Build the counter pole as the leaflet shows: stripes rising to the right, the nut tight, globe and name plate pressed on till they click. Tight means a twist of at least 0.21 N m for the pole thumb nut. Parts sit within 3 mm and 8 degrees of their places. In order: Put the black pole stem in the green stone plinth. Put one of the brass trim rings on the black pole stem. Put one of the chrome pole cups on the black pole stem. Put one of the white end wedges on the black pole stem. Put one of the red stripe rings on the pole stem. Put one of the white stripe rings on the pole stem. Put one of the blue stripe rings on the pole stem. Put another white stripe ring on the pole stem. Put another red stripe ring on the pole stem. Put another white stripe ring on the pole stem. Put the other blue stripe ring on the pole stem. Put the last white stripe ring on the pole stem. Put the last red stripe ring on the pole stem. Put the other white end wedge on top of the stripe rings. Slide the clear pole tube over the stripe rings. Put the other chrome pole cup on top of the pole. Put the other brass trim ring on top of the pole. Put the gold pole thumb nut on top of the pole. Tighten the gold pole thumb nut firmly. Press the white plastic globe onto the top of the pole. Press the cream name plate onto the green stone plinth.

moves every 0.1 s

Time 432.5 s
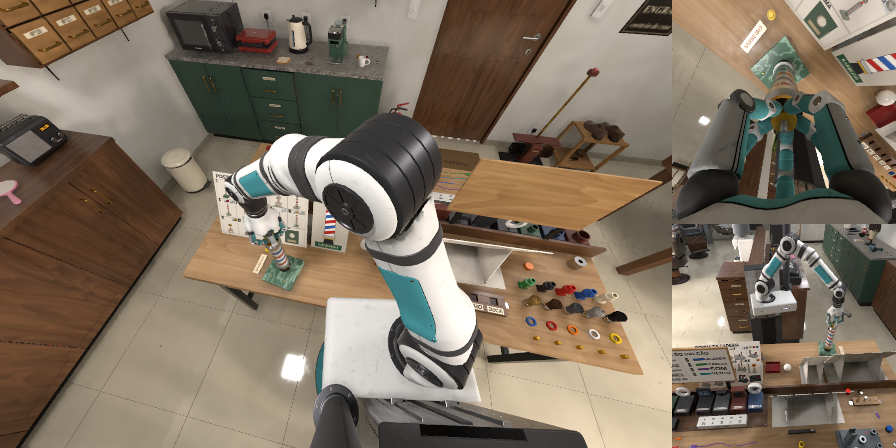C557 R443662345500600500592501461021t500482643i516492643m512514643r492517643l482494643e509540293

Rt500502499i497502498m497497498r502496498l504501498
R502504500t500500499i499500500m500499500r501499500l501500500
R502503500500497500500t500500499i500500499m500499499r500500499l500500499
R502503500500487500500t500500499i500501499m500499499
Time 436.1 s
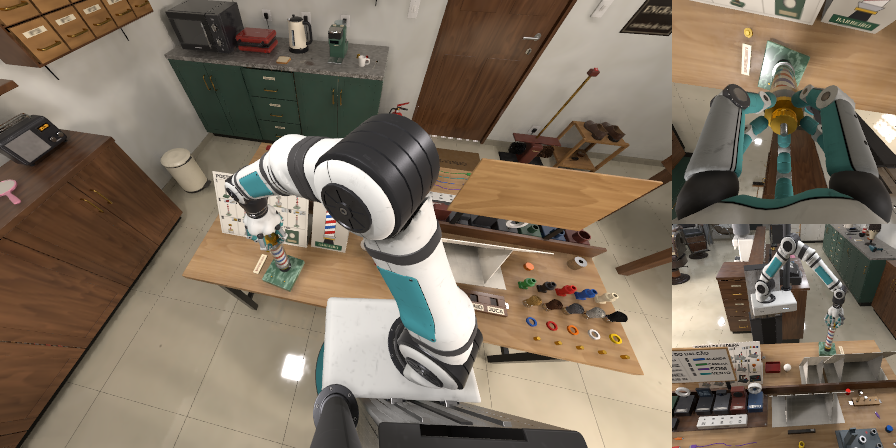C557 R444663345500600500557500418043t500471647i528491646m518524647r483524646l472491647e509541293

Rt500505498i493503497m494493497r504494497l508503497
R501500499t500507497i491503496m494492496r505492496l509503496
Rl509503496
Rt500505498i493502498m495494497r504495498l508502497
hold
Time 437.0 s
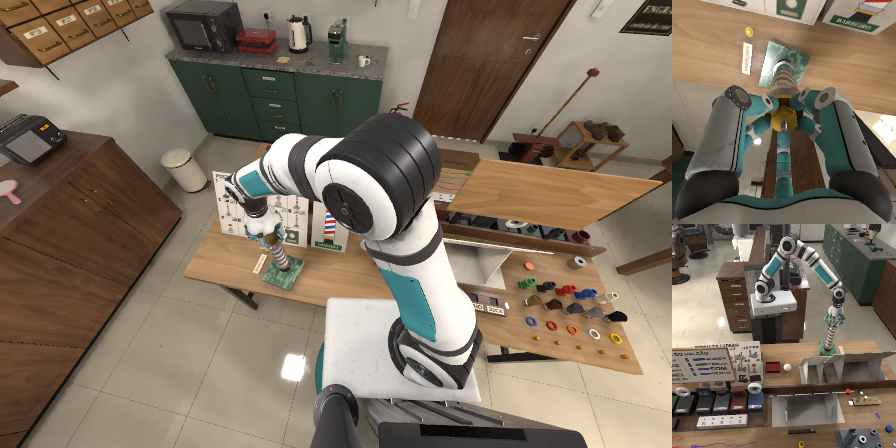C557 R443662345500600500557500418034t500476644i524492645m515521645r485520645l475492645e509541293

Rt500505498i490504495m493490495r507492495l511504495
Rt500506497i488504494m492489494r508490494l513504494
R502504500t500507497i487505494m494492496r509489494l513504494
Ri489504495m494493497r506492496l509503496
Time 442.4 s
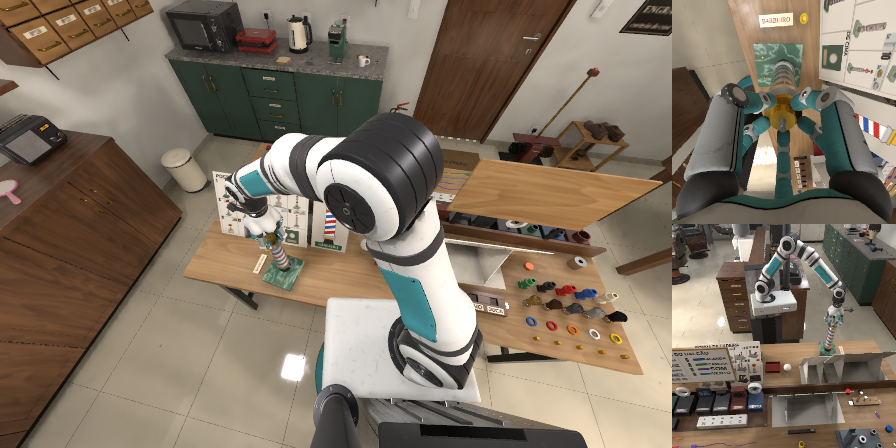C557 R444661345500600500593500537040t500470646i527492646m517523646r484521645l475491645e509540292

R502503499500446500500t500498501i509497503m505509503r495508503l491496503
R501503500500446500500i502499500m501501500r498504501l491498503
R501500500500446500500t500502500i498500500m499498500r501499500l497500501
R501498500500447500500t500502500l502502500
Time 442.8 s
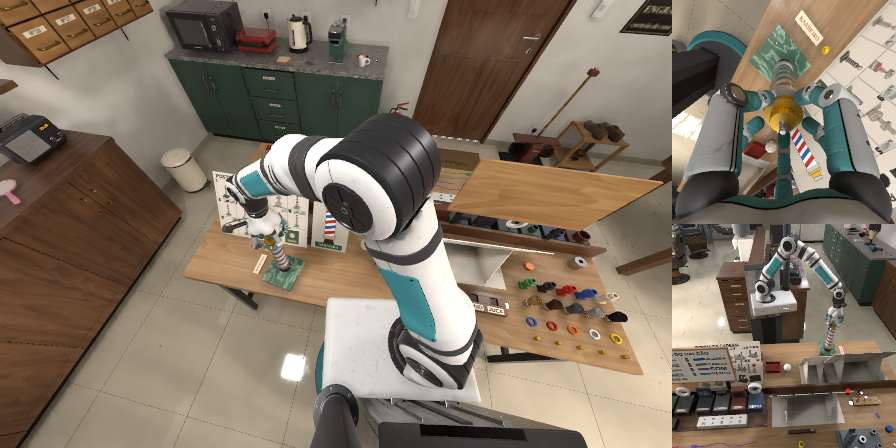C557 R444662345500600500539500592048t500468647i530490647m519526647r481526647l467489647e509541293

R501498499500447501500l504502500
R501499499500447501500t500502499i498501499m499498499r501498499l502501499
R501499500500448500500t500506498i493502497m496494497r504494497l507502497
R501499500501448500500i492503497m495493497r505494497l507502497
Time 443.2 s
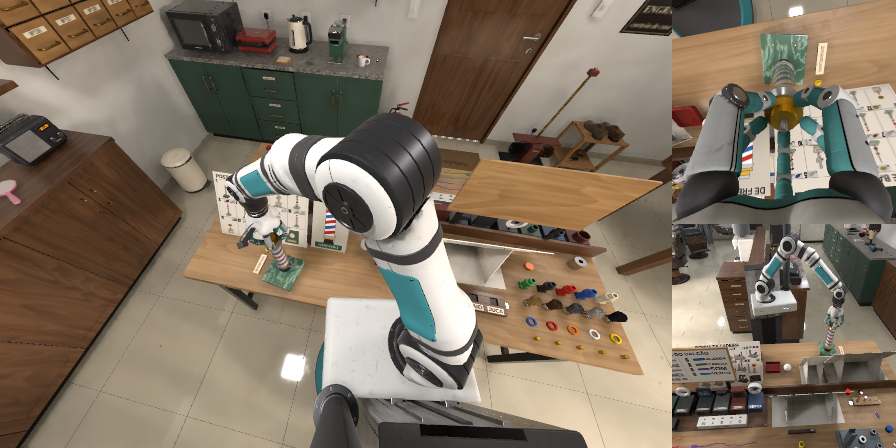C557 R444662345500600499463501593040t500472646i528491646m516523646r483523645l472491646e509541293

R501500499500447500500i493502498m497496498r503496498l505502498
R501500499500447500500t500501500i498500500m499499500r501499500l501501500
R501501499500448500500t500499501i499500500m500500501r500501501l499500501
R502501499500448500500m501500501
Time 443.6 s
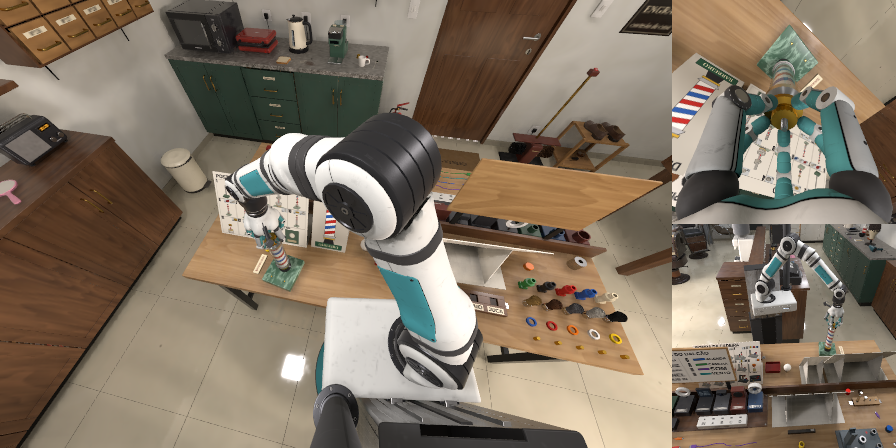C557 R444662345500600499409500541036t500474646i526492646m515521645r485521645l474491645e509541293

R502502499500447500500t500497501i500499500m501501501r499501501
R501502500500447500500i501499500m501501500
R501502500501448500500m501501500r499501500l499500500
R501501500501448500500
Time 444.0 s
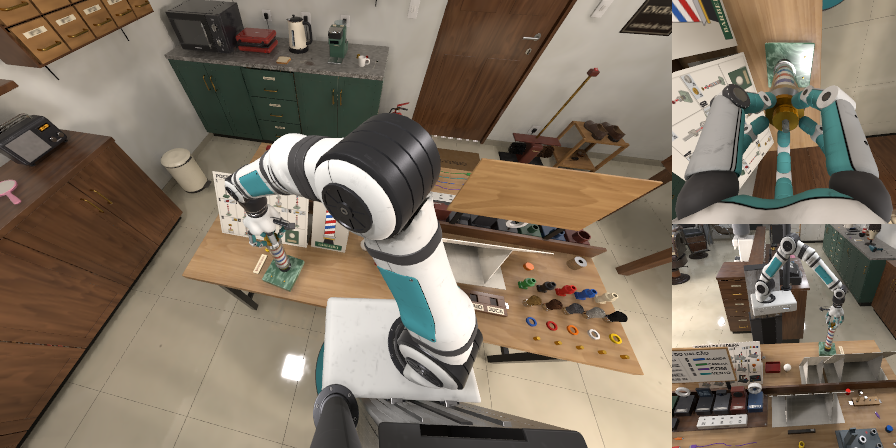C557 R444662345500600500406500465040t500471646i527492645m516523646r483522646l473491646e509541293

R501501499500447500500i501499501
R501500499500447500500r500501501
R501499499500448500500t500502500i499500501r501500501
R501499499500448500500
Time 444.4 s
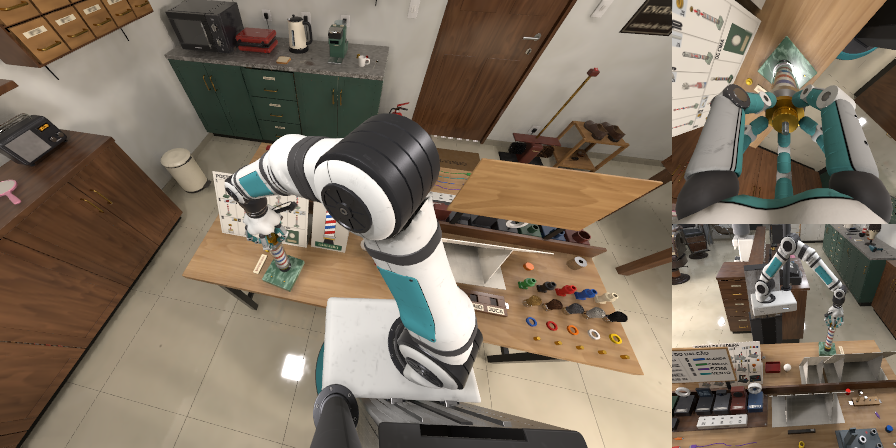C557 R444662345501600500458500409042t500471647i528491647m517523646r483524647l472491646e509541293

R501499499500447500500
R501499499500447501500
R501500499500448501500
R502500499500454500500
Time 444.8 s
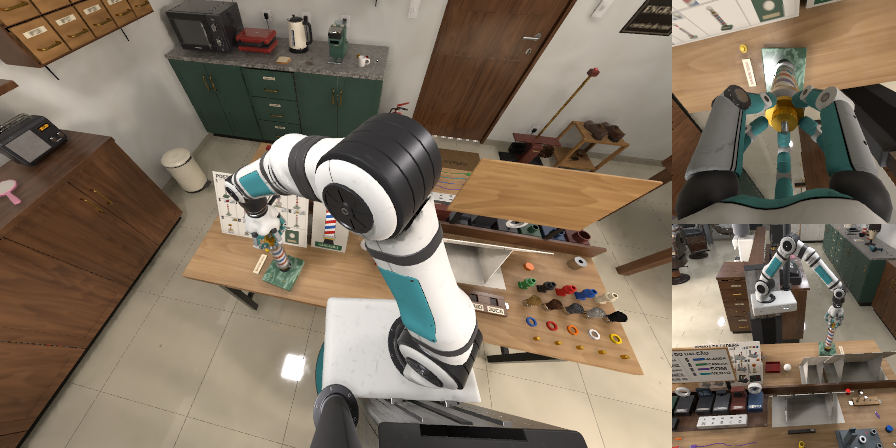C557 R444662345500600500533500406041t500472647i527491647m517523646r482524647l472491646e509540293

R502501499500464500500
R501501499500477500500t500505498i493502497m496494498r505494497l506502498
Rt500506497i492502496m495493497r507493496l507502497
R501502500t500505498m495494498r506494497
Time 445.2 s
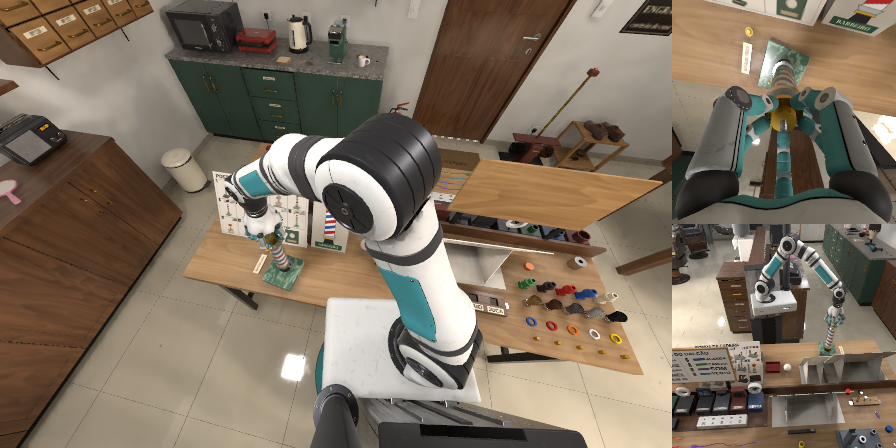C557 R444662345500600500558500418034t500476645i524492645m515521645r484521645l475492645e509541293

Rt500503499i494502497m496495498r505494497l505502498
R501503500t500503499i493503497m495494497r505493497l507502498
Rt500504499i492503497m495493497r506492497
Rt500505498i490503496m494492496r507491496l509503497
Rt500506498i489504496m493491496r508490495l510504496
Rt500507497i487504495m492490495r509489494l512504495
R502504500t500508496i486505494m492489494r509488493l513505494
Rt500509496i485505493m491487493r510487492l514505493
Ri484505492m490486492r511486492l515505493
R501503500t500511495i483506491m489485491r511485491l517506492
Ri482506490m488484490r512484490l518506491
Rt500512494i481506489r513483489l519506490
Rt500513493i479507488m487482488r514482488l520507489
Rt500514493r514481488l521507489
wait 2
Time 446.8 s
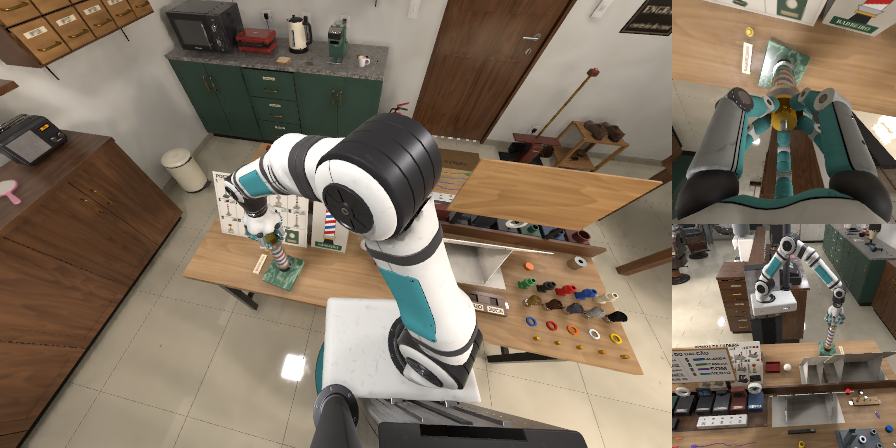C557 R443661345500600500558500418034t500477645i524492646m515520646r484521646l475492646e509540293

hold
hold
R502502500
hold
hold
R501501499
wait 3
R502500500
hold
Ri480507489m486482488r514480487l522507488
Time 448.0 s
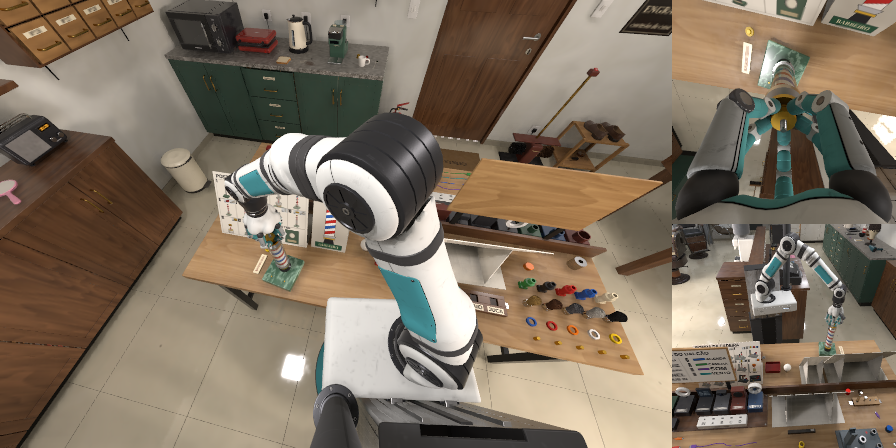C557 R444661345500600500558500418026t500480644i519494643m512516644r487518645l480493644e509540292

Rt500510495i485504493m490487492r511485491l515505492
Rt500510495i485504492m490487492r510485491l514506492
Rt500513492i481505488m488484488r512482487l518508488
R501503500t500521486i472508478m483476478r518474477l528511478
R501505500500502500500t500522485i470508477m482475476r519473475l529512477
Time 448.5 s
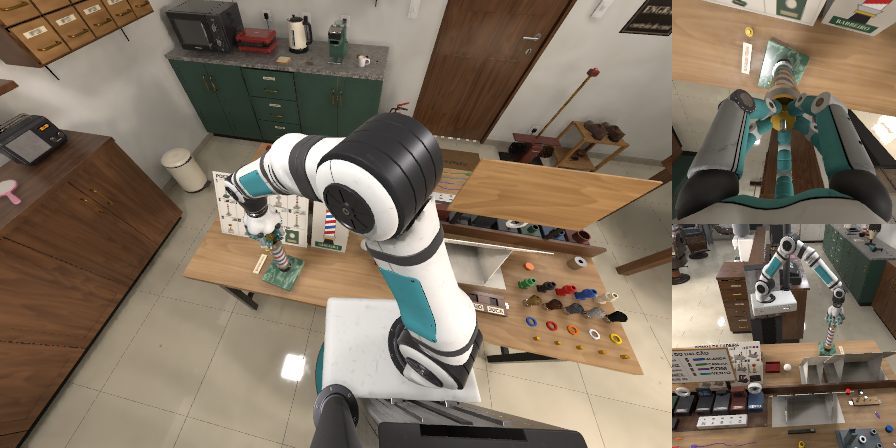C557 R444661345500600500558500418020t500483643i516496643m511514643r489516644l482493643e509540292

R501505500500511500500t500522486i470509477m481474476r519472475l531511476
R501505500500523500500
R501505500500536500500t500522485l531510476
R501505500500547500500i470509476
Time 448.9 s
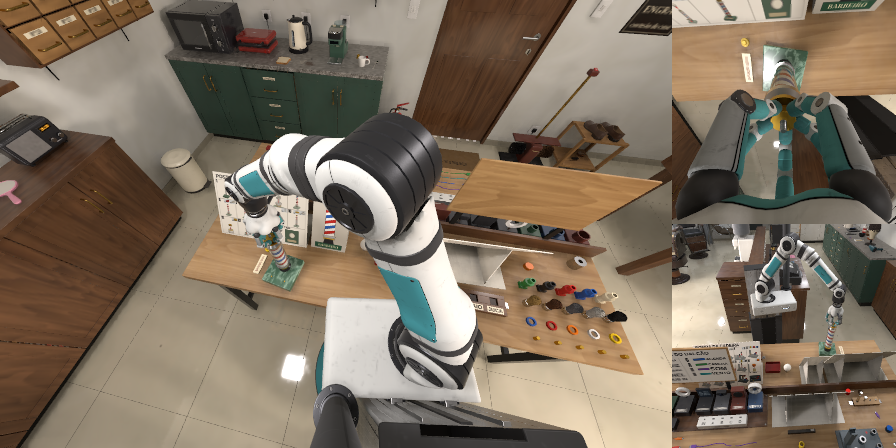C557 R443662345500600500530500405021t500482644i517496643m511514643r490517644l482494643e509540293

R501505500500552500500
R501505500500553500500
R501505501500553500500
R501505501499553500500i468508476m479474475r517470475
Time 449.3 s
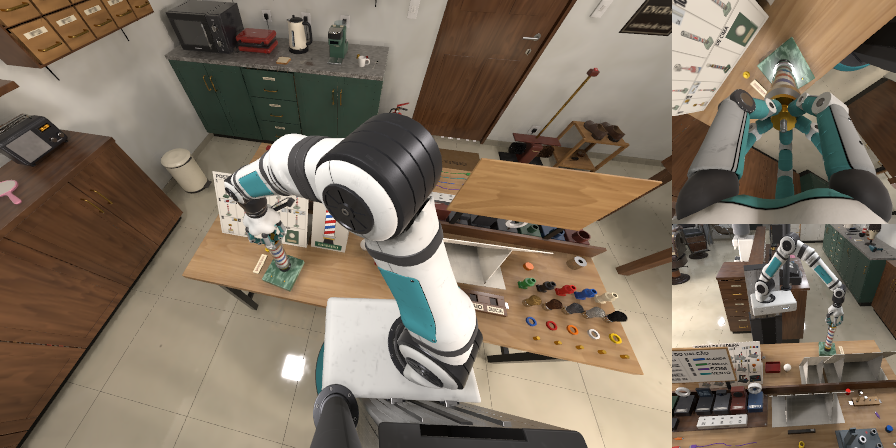C557 R443662345500600501456501410019t500483643i517497643m511513643r492516643l483493643e509540293

R501505501499553500500
R501504501500553500500r513470477l529510478
R501504501500553500500
R501504501500553500500
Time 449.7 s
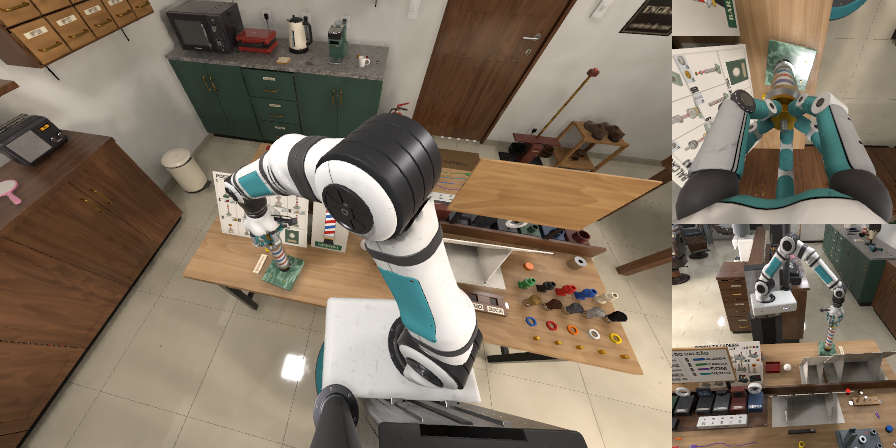C557 R443662345500600500406500466020t500482643i518496643m512514643r492517643l483493643e509540293

R501504501499553500500
R501504501499553500500
R502505501500553500500
R502505501500553500500i467507474l529514476
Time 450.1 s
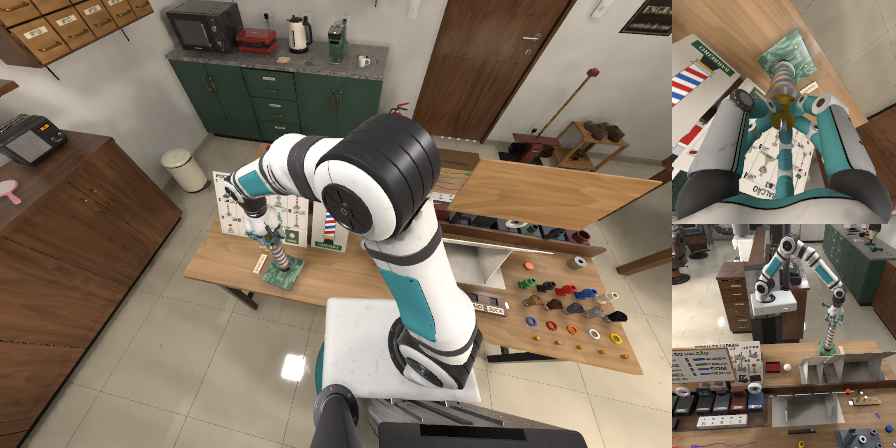C557 R443662345500600500409501541022t500481644i519497644m511515643r491517644l482491643e509541293

R502505501500554500500
R502504502500554500500
R503504501500553500500i469505475r514471476l528515477
R503504501500551500500
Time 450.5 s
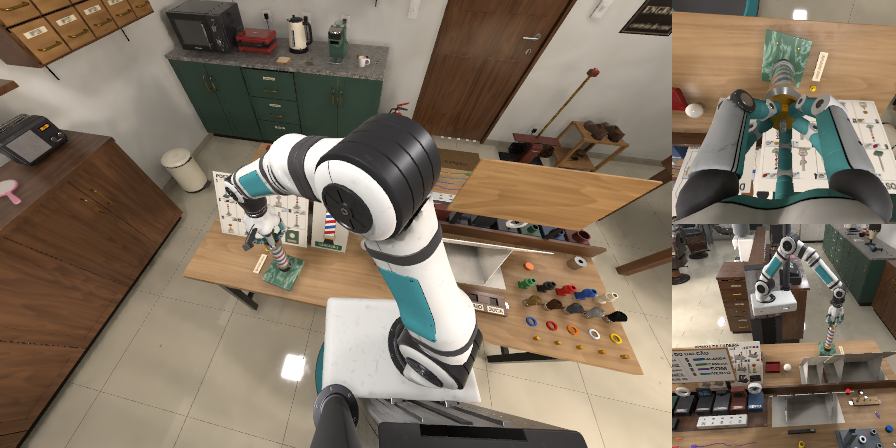C557 R443662345500600500463500593018t500482643i516498642m510513643r492515643l483492643e509541293

R503504501500543500500
R503504501500531500500i469504476m482475477r513471477
R502504500500517500500
R502504500500507500500
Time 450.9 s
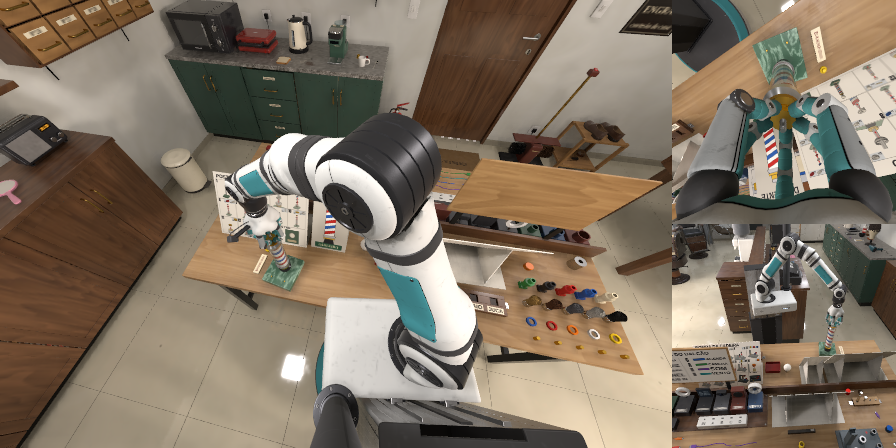C557 R443662345500600500507500600019t500481643i517498643m510514643r492515643l483492643e509541293

hold
Rt501523485i467503475r512471477l528517477
R503505500500502500500
R503505500500508500500
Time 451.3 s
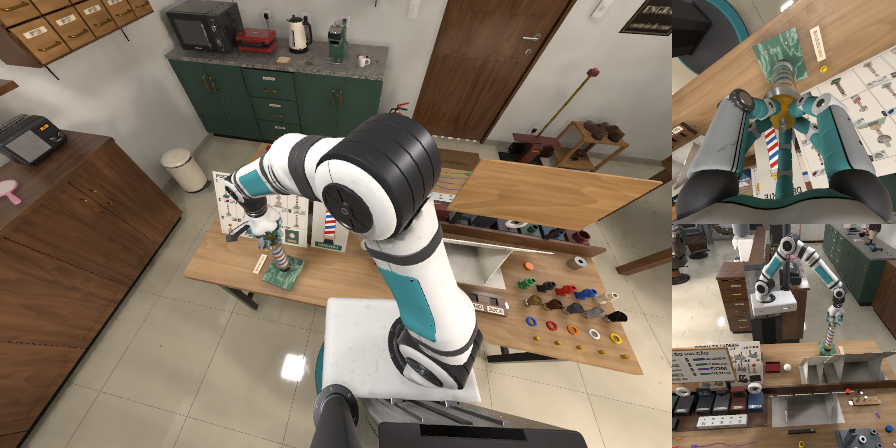C557 R443662345500600499510501600021t500481644i518497643m511514643r491516644l482491644e509541293

R503505500500516500500
R503505500500525500500t501524484i466503474m481474475r513470476l530517475
R502505500501531500500
R502505499501529500500
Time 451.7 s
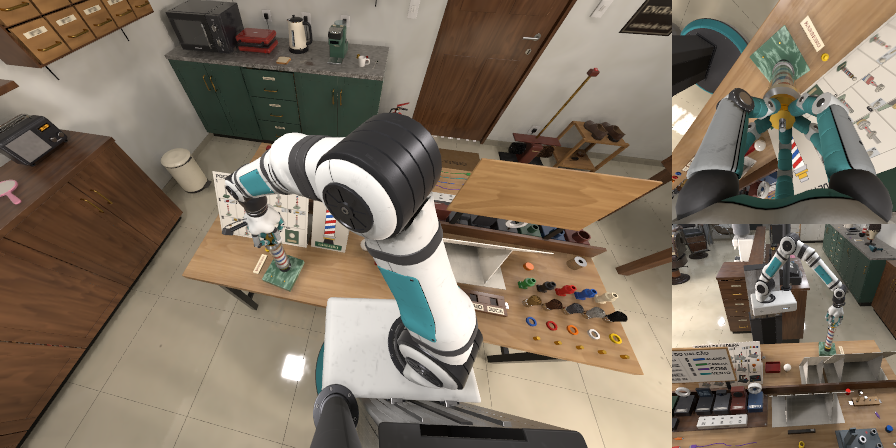C557 R443661345499600500541500591019t500481643i518497643m510513643r491515643l482492644e509540293

R502505499500522500500t500523485i468508475r518473475l531512475
R503505499500512500500
hold
hold
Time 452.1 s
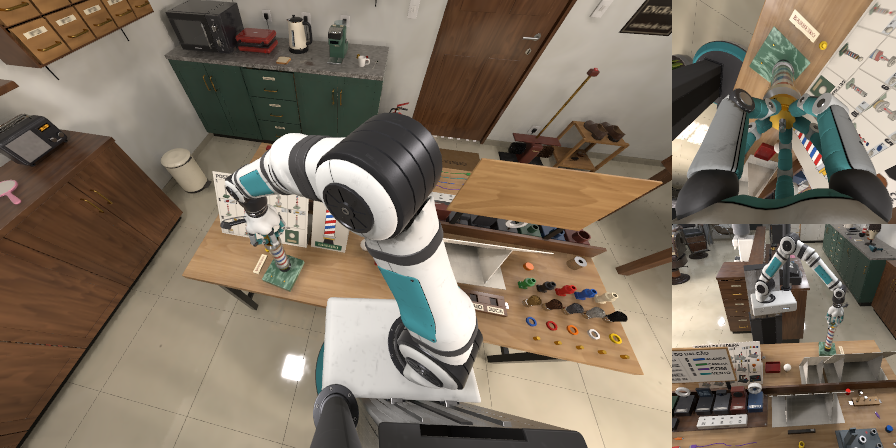C557 R443662345499600500558500582021t500481643i519498643m511514643r491516643l482492644e509540293

R502505499500507500500
R502505499500514500500
R502506500500521500500
R502507500500526499500
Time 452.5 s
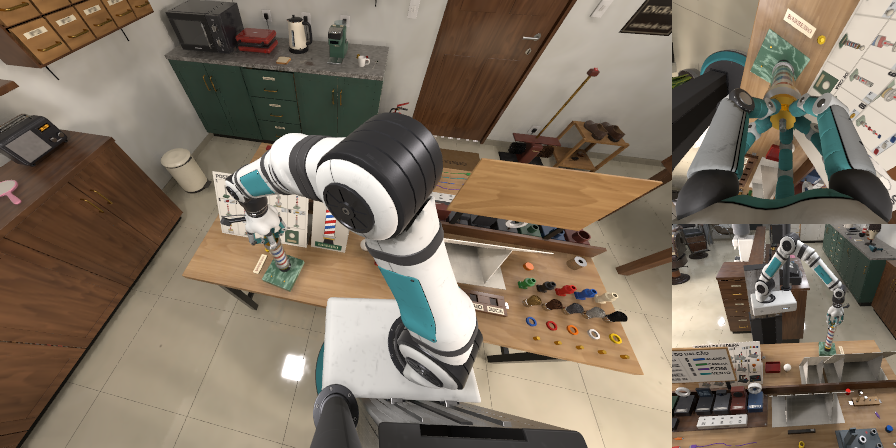C557 R443662345499600500571501570022t500480644i519498643m511515643r492517644l481492644e509540293

R502507500500524499500
R501507500500518500500
R502507500501510500500
hold
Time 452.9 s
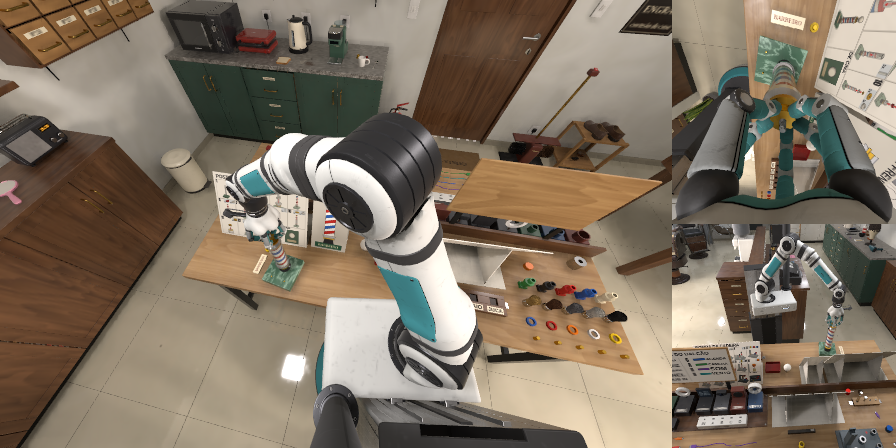C557 R443662345499600500586501550018t500482643i516498642m510513642r493515642l483492643e509540293

R501506500500502499500i471506477m482476477r515473477l529512477
hold
hold
R502506500500511500500r515472476
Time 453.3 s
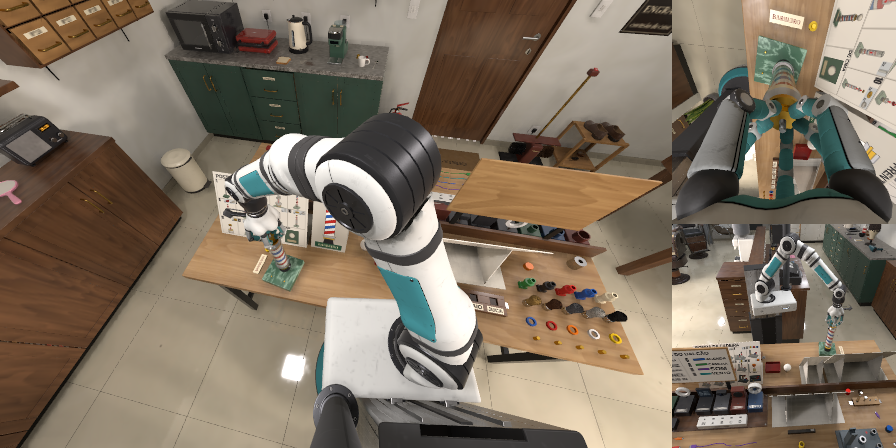C557 R443662345500600500587500549019t500482643i517499642m510513642r493516643l483492643e509541293

R502506500500521500500
R502506500500526500500
R501506500500525499500
R501507500500517499500
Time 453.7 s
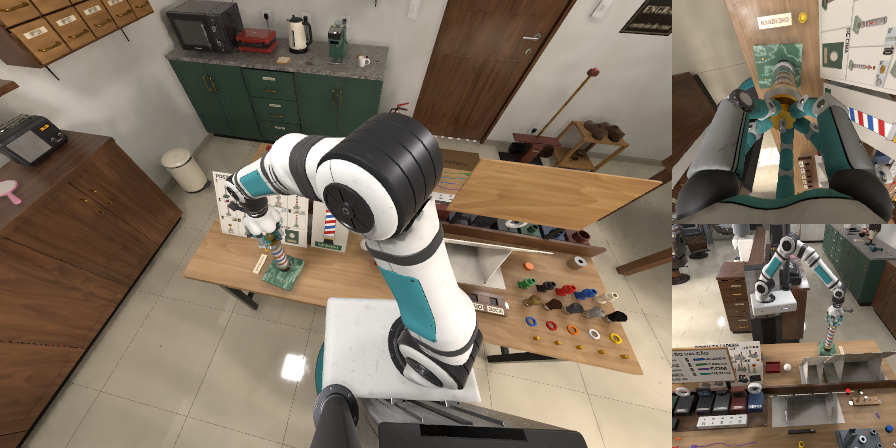C557 R443662345499600500598501519021t500481643i518499643m511514643r493517643l482492643e509541293

hold
hold
hold
hold
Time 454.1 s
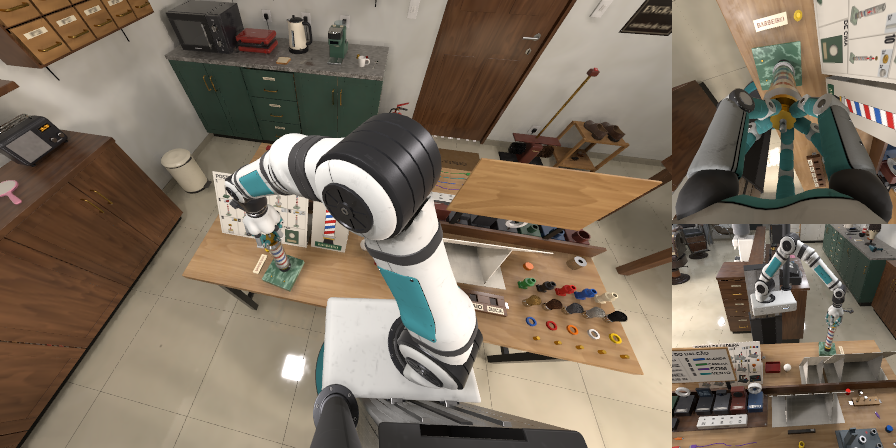C557 R443662345499600500599500514022t500481643i519499643m511515643r493518643l481492644e509541293

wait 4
R502507500
hold
hold
R502507500500507500500
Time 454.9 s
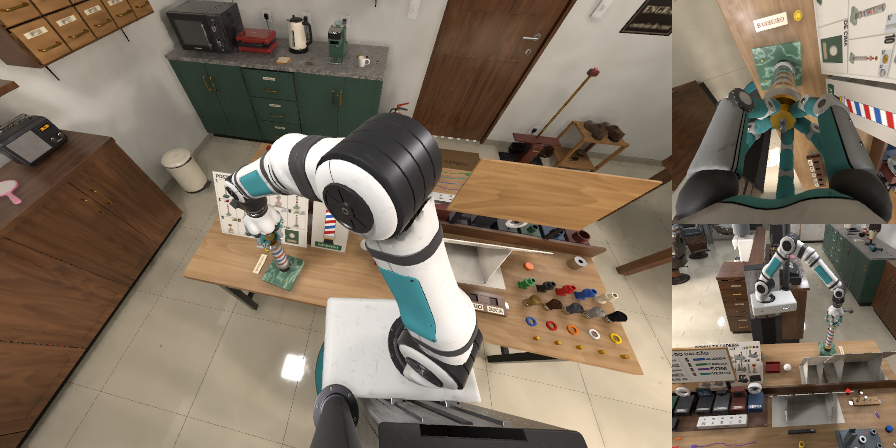C557 R443662345499600500599501513023t500480644i519499643m511515643r492519644l481492644e509540293

R502507500500515500500
R501507500500524499500
R501507500500530499500
R501507500500527499500
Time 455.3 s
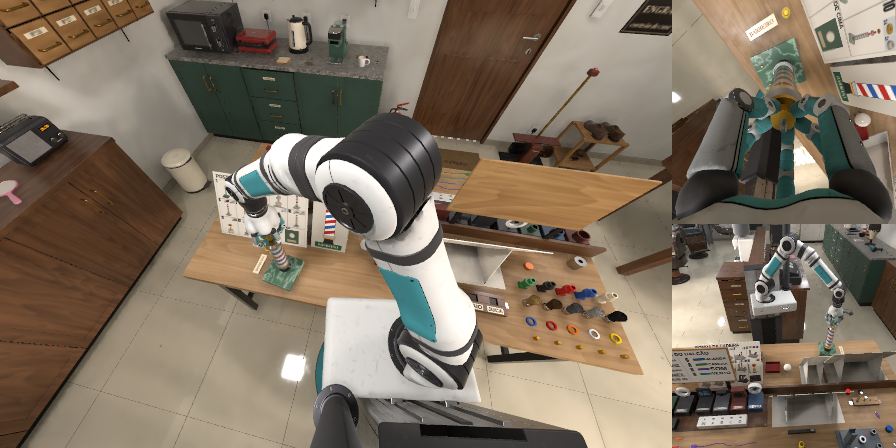C557 R443662345499600500599501483024t500480644i519499643m512515644r493519644l481492644e509540293

R501507500500520499500
R501507500500512499500
hold
hold
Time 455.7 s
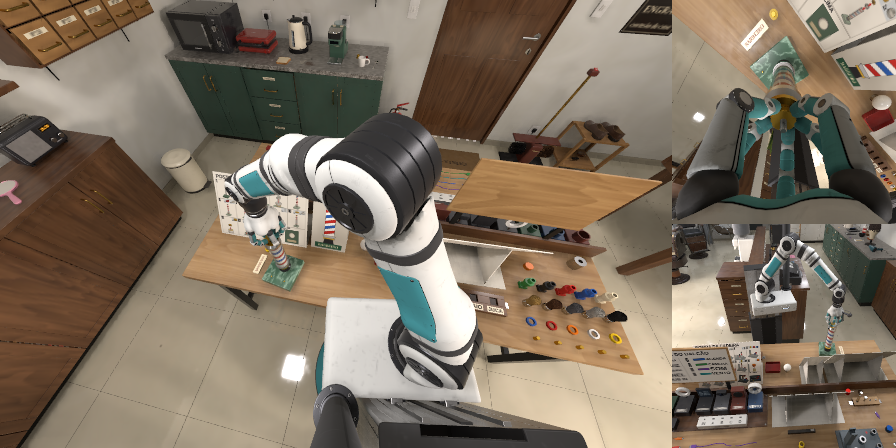C557 R443662345500600501594501466024t500480644i519499643m512515644r493519643l481493644e509540293

R501506500t500523486i469505479m481475478r514471478l530511478
R501505500t500515492i479503487m486482487r510480487l521508487
R501504500t500505498i492501497m495494497r504492497l508503497
R501502500t500499500i499500500m500499500r500499500l501500500
R501502500500500500500i500500499m500500499r500500499l500500499
R501503500500498500500t500500499i500500499m500500499r500500499l500500499
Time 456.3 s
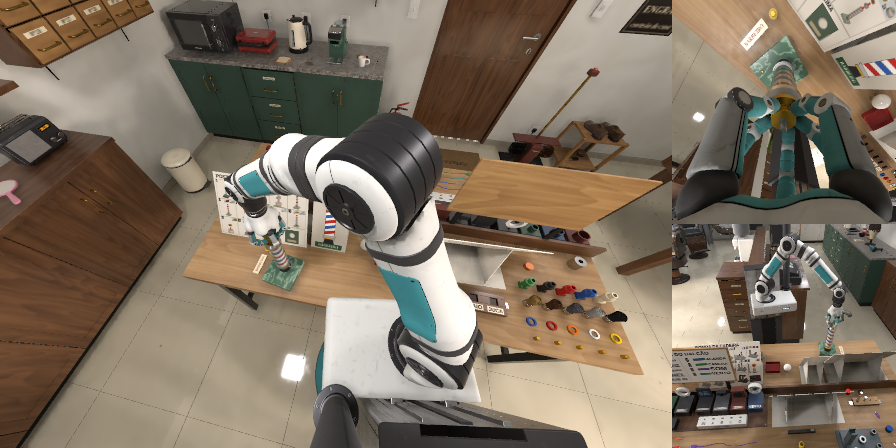C557 R443661345500600500594500466028t500478644i521499644m513517645r492521644l479492645e509540292

R501502500500489500500t500500499i500500499m500500499r500500499l500500499
R501502500500477500500t500497500i502499500m501501500r499501500l498499500
R502502500500464500500t500493501i507495501m504505501r494505501l494499501
R502502500500453500500t500490502i509493502m506508502r492506502l490499502
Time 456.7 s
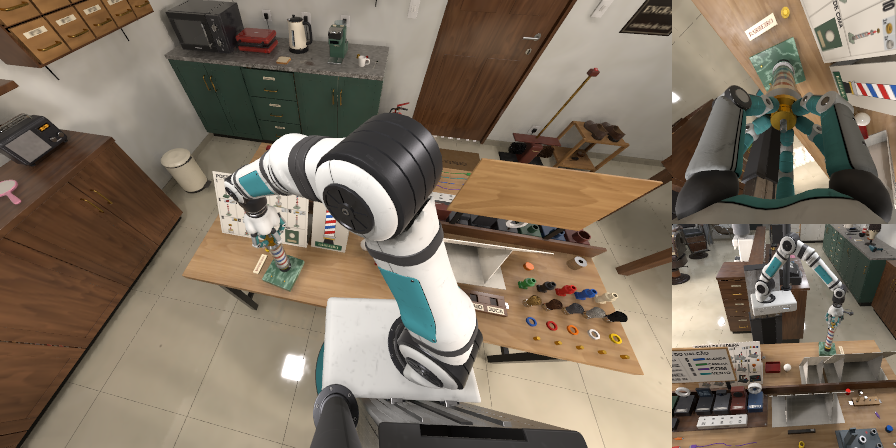C557 R444661345500600500600500497031t500476644i523498644m514519644r490522644l477490644e509540292

R502502500500448500500t500489503i509493503m507509503r490506503l489499503
R502502499500448500500t500496502i507493503m507509503r490506503l489499503
R502502499500448500500i502497501m502503501r494504502l489500504
R502502499500447500500m499499500r500500501l489502504
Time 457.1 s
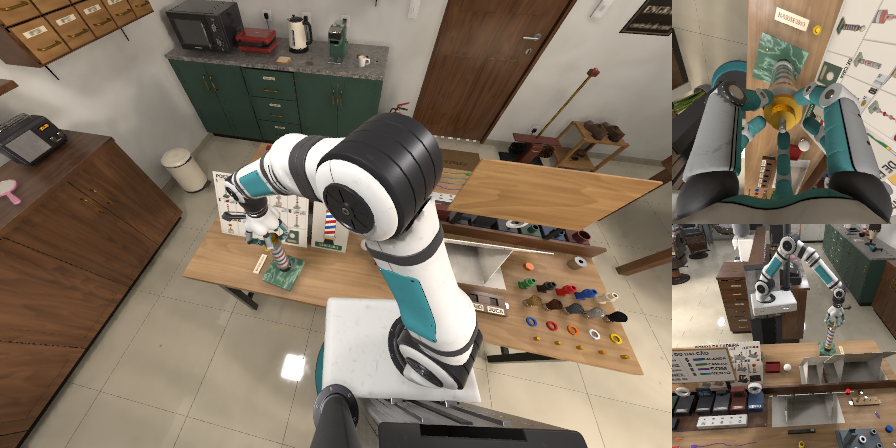C557 R444662345500600500574500567052t500467647i532490647m521528647r479528647l468489646e509540292

R501499500500447501500i499501500r502498500l500501501
R501499499500448500500l504500499
R501499499500448500500t500501500l505500499
R501499499500448500500
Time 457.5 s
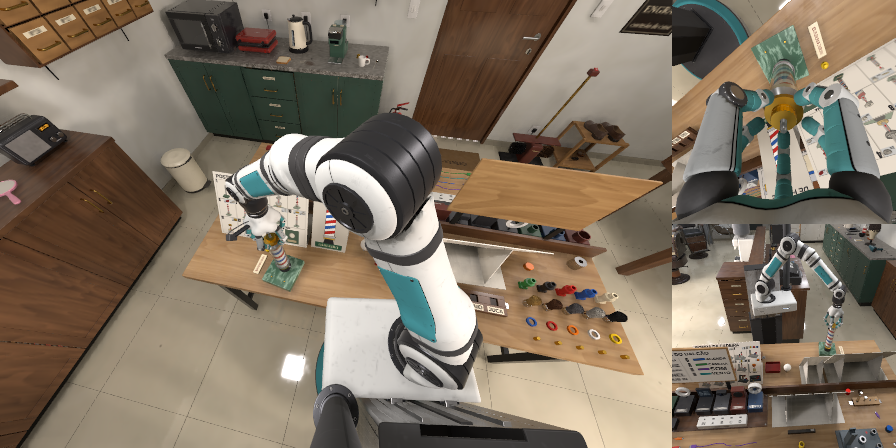C557 R444662345500600500506500600048t500468647i531490647m519526646r481526647l468490647e509540293

R501499500500453500500
R501499500500463500500
R501500499500476500500i496501500m498497500r503497500l504501500
Ri499500500m497496500r503496500l505502500
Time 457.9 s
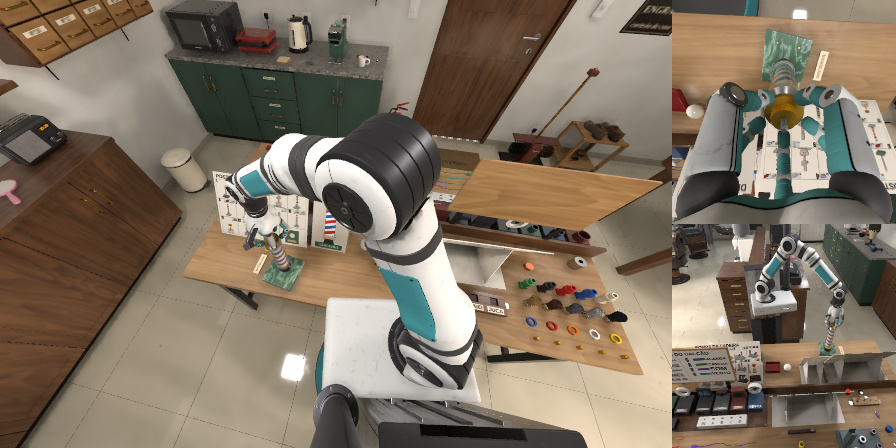C557 R444662345500600499453500588047t500468647i531491647m518525646r481525647l469490647e509541293

Rm495494500r503496500l508503500
R502500499m500500499r503496500l501500500
Rt500506498i490502497m495493497r505493497l509503496
R502501499m495493496r505493496
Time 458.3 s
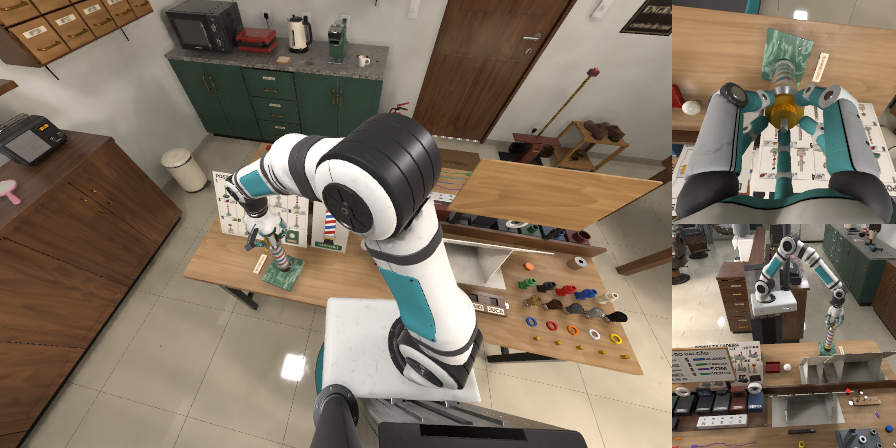C557 R444662345500600500451500587041t500470646i530491647m517523646r484522647l473491647e509541293

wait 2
Rt500503499i492502497m496494498r503495498l507502498
Rt500503499i491502496m495493497r504494497l508503497
Rt500504499i489502496r505493496l509503496
Rt500504498i488503495m494492495l510504495
Rt500505498i487503495m493491495r506491495l511504495
Rt500506497i486504494m492490494r507490494l513505494
Ri485504493m492489493l514505493
Rt500507497i483504493m491488493r508488493l515505493
Rt500508496i482505492m490487492r509487492l516506492
R502502498t500509496i481505491m489486491r510486491l517506491
R502500498t500510495i480506490m489485490l518506490
R502499497t500511495i479506490m488484490r511485490l519507490
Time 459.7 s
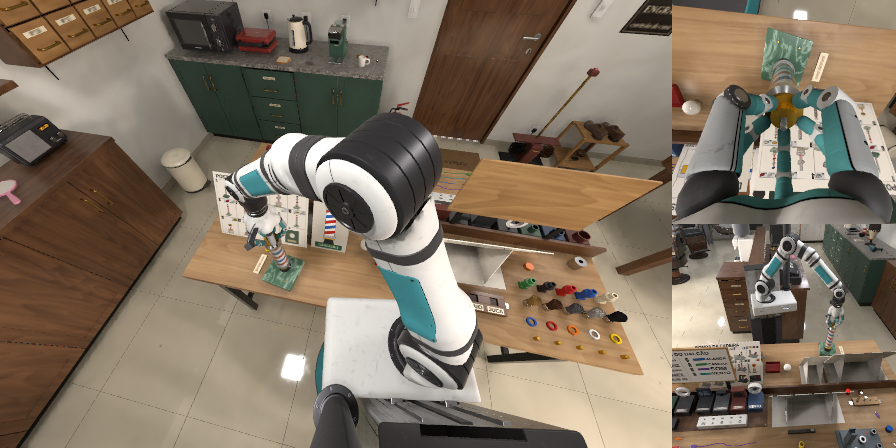C557 R444662345500600500451500587034t500475645i527492646m515521645r486520645l476492646e509540292

R501498497i478506489m487483489r512484489l520507489
Rt500512494i477506488m487482488r513483488l522507488
Rt500513493i476507487m486481487r513482487l523508487
Rt500514493i475507486m486480486r514481486l524508486
Rt500514492i474507485m485479485r515480485l525508485
Rt500515492i473508485m484478485r515479485
Rt500516492i472508484m484477484r516478484l527509484
Rt500517491i471508483m483477483r516477483l528509483
Rt500517490i470509482m483476482r517477482l529510482
Rt500518490i469509481m482475481r518476481l530510481
R501497497t500519489i468509480m482474480r518475480l531510480
R502496497i467509479m481473479r519474479l531510479
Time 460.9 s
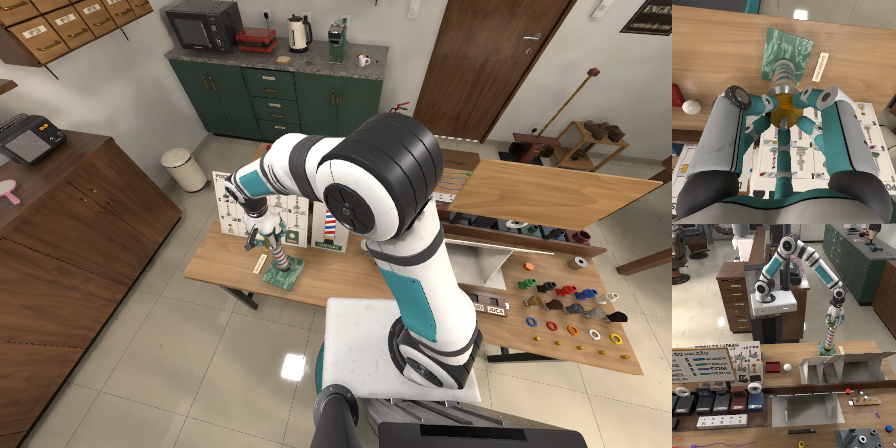C557 R444661345500600500451500587034t500475645i527492646m515521646r486520646l476492646e510540292

R501494497t500518490i470509481m483476481r517476481l529510481
R501492497t500509496i481505491m490485491r510486491l517506491
R501491497t500498501i496500499m499499499r500500499l501501499
Rt500494502i502498501m503504501r496505501l495499501
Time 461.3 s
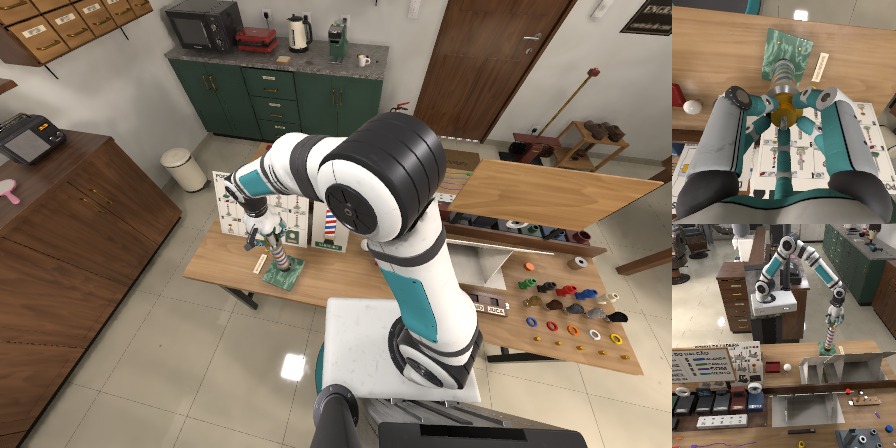C557 R444660344500600500451500587031t500476645i524493645m513519645r487518645l477493645e510540291

Rt500492502m504504501r496506501l495498501
R501498499t500495502m504505502r496506502
Rt500499500i502499500l498499500
hold
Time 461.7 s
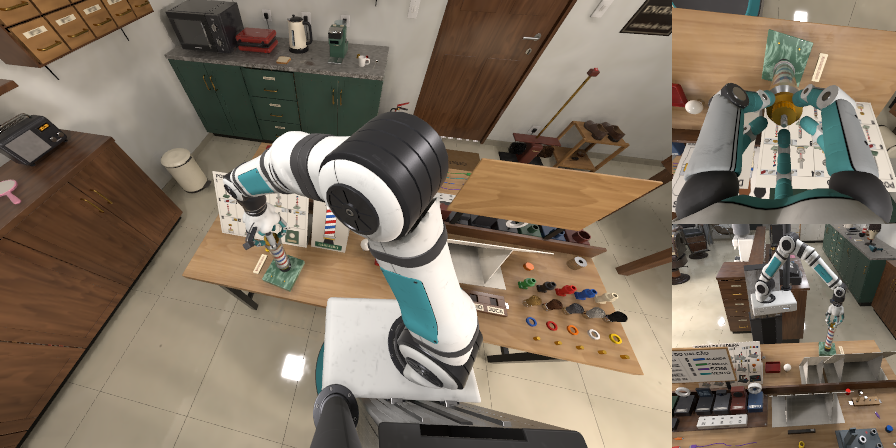C557 R444659344500600499451501587045t500469647i529491647m518524647r482525647l471491647e510540292

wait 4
R502500500t500501500i498501500m499498500r501498500l501500500
R502502500t500506498i492503497m494492497r505492497l508503497
R502502499t500502500i498501500m498497500r502497500l502501500
R502501499t500504501i497501501m498497501r503497501l503501501
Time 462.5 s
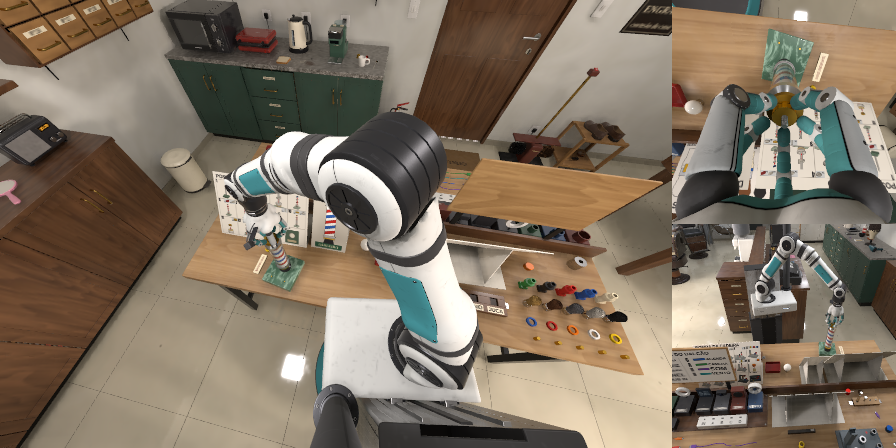C557 R444660344500600499451500587035t500473645i524492645m514520645r485520645l476492645e510540292

R501500499i498500501m499498501r501498501l501500501
R501500499t500504500i496501500m497496500r503497500l503501500
R501500499t500505500i495502500m497495500r503495500l504501500
Rt500505500m500499500r503496500l504501500
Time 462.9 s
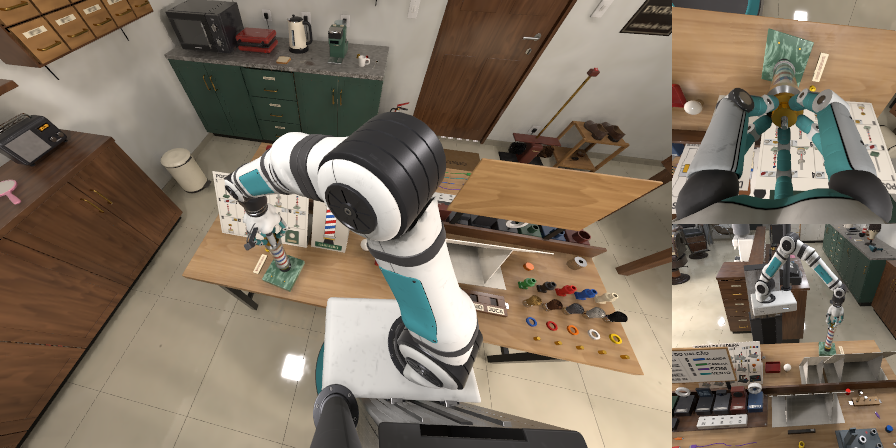C557 R444661345500600500451500587030t500477647i522493647m513518647r487518647l477493646e510540292

R502500499500501500500t500501500i501500500l504501500
R502500499t500506497i493502496m495493496r505494496l506502497
Rt500515492i479507488m485480487r513482488l518506490
Rt500521488i472509482m481475481r516476481l524508484
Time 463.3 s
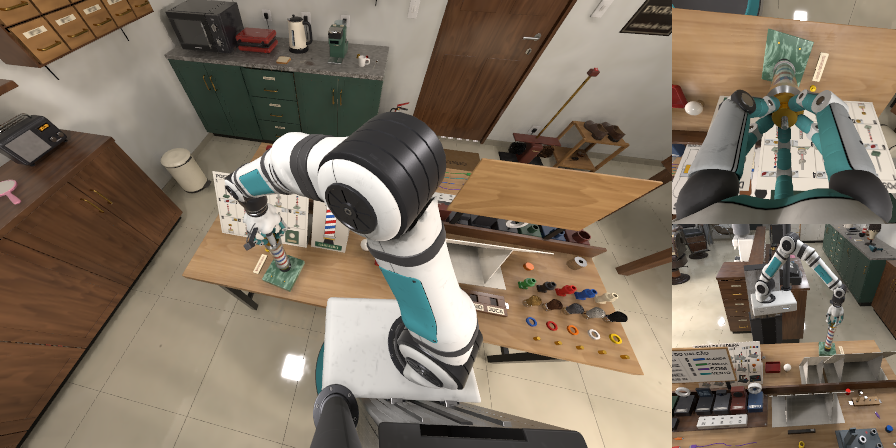C557 R444661345500600500452500588026t500478647i521493646m513518647r488517647l481494646e510540292

Rt500517490i477508486m484479485r514480485l520506488
Rt500519489i476508485m485477483r516479484l522506486
Rt500520488i474509483m484475481r517478482l524507484
Rt500521487i472510481m483474480r518477480l525507483
R502499499500501500500t500521488i472510482
R502499499500506500500
